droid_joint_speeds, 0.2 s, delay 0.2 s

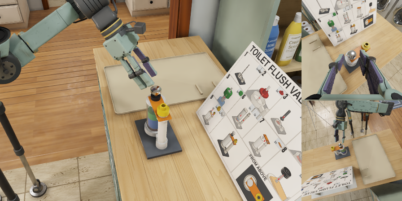R joints -26 109 60 109 92 89 -53, 674 -301 1078, 50 -35 -79, -57 -82 0, 44. Torso joints 578. Base. Camera 513 -931 1565, 19 72 -66, 97 -25 1

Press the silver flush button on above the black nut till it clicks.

[-0.03, 0.07, -0.26, -0.02, -0.15, 0.21, -0.01, 0.37, 0.002, 0.000, 0.000, 0.00]
